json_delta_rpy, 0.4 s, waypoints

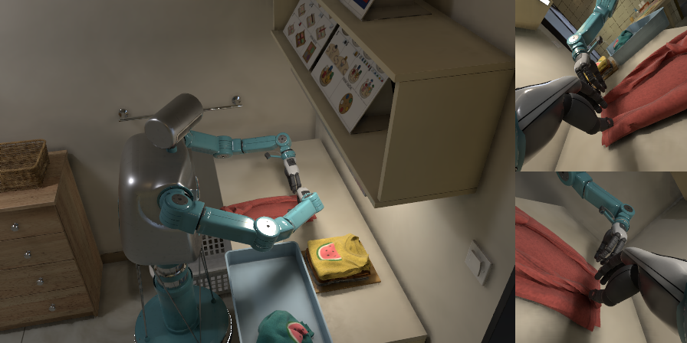R 582 20 64, 4 33 -94, 11 94 34, 23, tips 15 28 124, 21 66 126, 4 66 126. L 578 133 65, 4 -33 -94, -13 93 -33, 22, tips 15 -28 125, 21 -65 126, 4 -65 125. Base. Camera 150 -1435 1378, 14 79 -60, 98 -19 -3

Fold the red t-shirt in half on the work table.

{"right": {"position": {"x": -33.7, "y": -13.2, "z": 26.8}, "rotation": {"roll": 3.0, "pitch": -1.2, "yaw": -11.3}, "grip": 0.35, "thumb": {"thumb_x": -0.2, "thumb_y": -4.6, "thumb_z": -0.1}, "index": {"index_x": 0.0, "index_y": 4.9, "index_z": -0.1}, "middle": {"middle_x": 0.0, "middle_y": 5.2, "middle_z": -0.2}}, "left": {"position": {"x": -32.9, "y": 12.7, "z": 26.3}, "rotation": {"roll": -3.1, "pitch": -1.3, "yaw": 10.5}, "grip": 0.33, "thumb": {"thumb_x": -0.1, "thumb_y": 3.8, "thumb_z": -0.1}, "index": {"index_x": 0.1, "index_y": -3.0, "index_z": 0.0}, "middle": {"middle_x": 0.0, "middle_y": -3.2, "middle_z": 0.1}}}
